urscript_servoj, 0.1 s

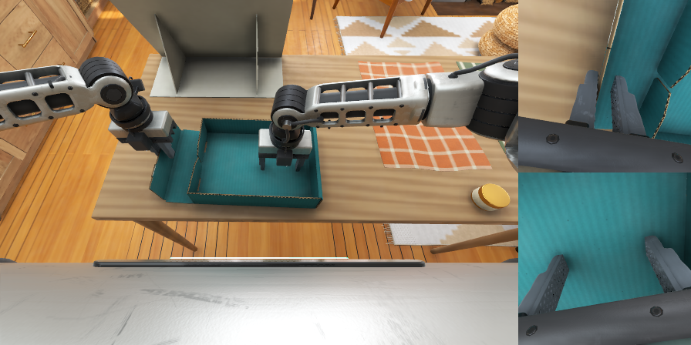R joints 68 23 -102 95 -113 73 -100, 381 -55 15, 0 0 -100, -3 -100 0, 79. L joints 65 56 -90 107 73 -72 51, 392 227 60, 0 -8 -100, -4 -100 8, 15. Torso joints 451. Base. Head 0 63. Camera 100 0 524, 46 0 -89, 0 -100 0
servoj([1.1864, 0.3937, -1.7741, 1.6642, -1.9719, 1.2728, -1.7401]) # right
rq_move(71) # right
servoj([1.1377, 0.9723, -1.5658, 1.8759, 1.2733, -1.2526, 0.8959]) # left
rq_move(219) # left
set_torso([0.451])
set_base([0.000, 0.000, 0.0000])
set_head([0.0002, 1.1002])

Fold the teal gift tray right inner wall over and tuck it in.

servoj([1.1647, 0.3819, -1.7873, 1.6279, -1.9862, 1.2498, -1.7486]) # right
rq_move(70) # right
servoj([1.1458, 0.9373, -1.5765, 1.8685, 1.2511, -1.2934, 0.9311]) # left
rq_move(211) # left
set_torso([0.449])
set_base([0.000, 0.000, 0.0002])
set_head([0.0022, 1.0992])
